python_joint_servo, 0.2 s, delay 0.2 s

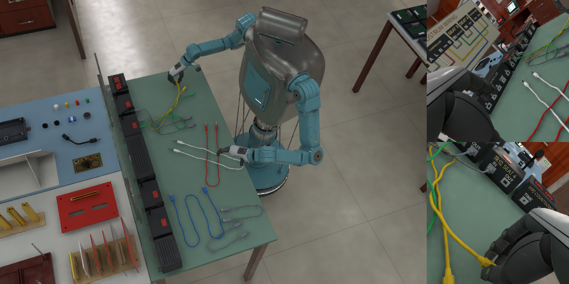R joints -12 30 12 121 22 -68 18, 388 -385 49, 3 0 -100, 98 -19 3, 8, tips 15 32 125, 22 54 126, 4 56 125. L joints 7 35 10 122 73 -77 -32, 421 255 183, 19 -23 -96, -61 73 -30, 96, tips 15 12 123, 21 -106 124, 4 -106 125. Torso joints 349. Base. Camera 1023 1007 1795, -30 -45 -84, -87 49 4
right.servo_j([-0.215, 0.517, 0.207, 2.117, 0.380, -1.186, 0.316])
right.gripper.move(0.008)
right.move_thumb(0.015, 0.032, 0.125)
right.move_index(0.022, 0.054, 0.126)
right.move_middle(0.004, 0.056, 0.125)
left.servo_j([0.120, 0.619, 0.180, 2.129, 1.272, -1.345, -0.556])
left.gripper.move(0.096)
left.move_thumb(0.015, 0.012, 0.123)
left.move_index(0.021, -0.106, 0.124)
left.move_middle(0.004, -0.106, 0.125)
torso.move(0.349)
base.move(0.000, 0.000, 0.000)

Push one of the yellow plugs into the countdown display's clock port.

right.servo_j([-0.254, 0.821, 0.246, 1.986, 0.949, -1.022, -0.160])
right.gripper.move(0.000)
right.move_thumb(0.017, 0.052, 0.119)
right.move_index(0.021, 0.042, 0.121)
right.move_middle(0.004, 0.051, 0.124)
